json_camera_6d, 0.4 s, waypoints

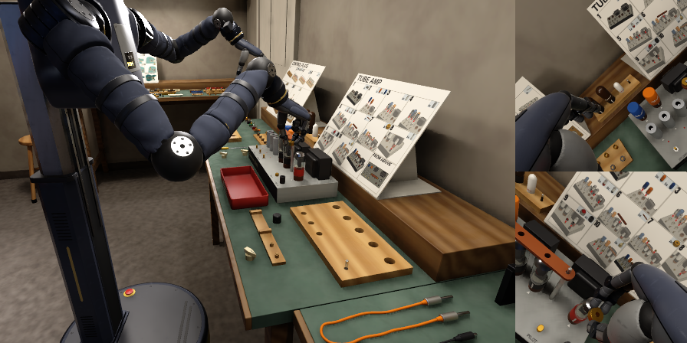R 94 -88 917, -2 88 47, 92 -17 36, 13, tips 15 33 125, 24 61 126, 7 61 125, -10 42 57, -22 41 52. L -16 -351 1203, 0 92 38, -100 2 -6, 96, tips 15 12 123, 21 -106 124, 4 -106 125, -13 -107 122, -28 -104 102. Base. Camera 450, 0 -92 -38
{"right": {"position": [0.094, -0.088, 0.917], "rotation": [-0.393, -0.441, 0.807, 0.920, -0.168, 0.355], "gripper": 0.013, "thumb": [0.015, 0.033, 0.125], "index": [0.024, 0.061, 0.126], "middle": [0.007, 0.061, 0.125], "ring": [-0.010, 0.042, 0.057], "little": [-0.022, 0.041, 0.052]}, "left": {"position": [-0.016, -0.351, 1.203], "rotation": [0.060, 0.383, -0.922, -0.998, 0.023, -0.055], "gripper": 0.096, "thumb": [0.015, 0.012, 0.123], "index": [0.021, -0.106, 0.124], "middle": [0.004, -0.106, 0.125], "ring": [-0.013, -0.107, 0.122], "little": [-0.028, -0.104, 0.102]}, "base": [0.000, 0.000, 0.000]}

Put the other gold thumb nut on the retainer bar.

{"right": {"position": [0.109, -0.135, 0.973], "rotation": [-0.393, -0.361, 0.846, 0.920, -0.153, 0.362], "gripper": 0.000, "thumb": [0.016, 0.041, 0.123], "index": [0.023, 0.056, 0.124], "middle": [0.006, 0.058, 0.124], "ring": [-0.010, 0.042, 0.057], "little": [-0.021, 0.041, 0.052]}, "left": {"position": [-0.017, -0.351, 1.203], "rotation": [0.060, 0.382, -0.922, -0.998, 0.023, -0.055], "gripper": 0.096, "thumb": [0.015, 0.012, 0.123], "index": [0.021, -0.106, 0.124], "middle": [0.004, -0.106, 0.125], "ring": [-0.013, -0.107, 0.122], "little": [-0.028, -0.104, 0.102]}, "base": [0.000, 0.000, 0.000]}
